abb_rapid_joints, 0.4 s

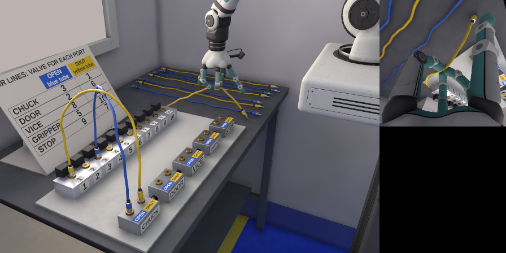R joints 22 42 107 0 31 -105, 532 -186 965, 0 0 -100, 11 99 0, 3, tips 0 -10 133, 97 -32 142, 6 7 132, -6 8 133, -89 -29 145. Torso joints 840. Base. Camera 54 900 1442, 42 -77 -47, -88 -47 -1
MoveAbsJ [21.7,42.0,106.9,0.2,31.3,-105.3], vmax, fine, tool0;
g_MoveTo 3.0;
Set_thumb [0.0,-9.6,132.5];
Set_index [97.5,-31.7,141.6];
Set_middle [5.9,7.0,132.3];
Set_ring [-5.6,7.9,132.9];
Set_little [-89.0,-28.8,145.0];
Set_torso [840.3];
Set_base [0.0,0.0,0.0];

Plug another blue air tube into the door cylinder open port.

MoveAbsJ [21.2,47.6,104.3,-0.3,28.0,-101.4], vmax, fine, tool0;
g_MoveTo 0.0;
Set_thumb [0.0,0.2,124.9];
Set_index [99.7,-31.7,140.1];
Set_middle [0.6,-0.3,125.8];
Set_ring [0.2,-0.3,126.0];
Set_little [-89.8,-29.0,144.8];
Set_base [0.0,0.1,0.0];
